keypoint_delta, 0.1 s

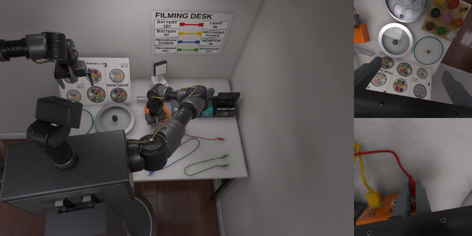R -23 1333 705, 3 100 -6, -91 0 -42, 11. L -358 906 666, 0 100 0, -98 0 -18, 110. Base. Camera 1381, 7 87 50, 100 -8 0

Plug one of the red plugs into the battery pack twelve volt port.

R498503505491499496510499505 L500500501500501500500501500 B500500500
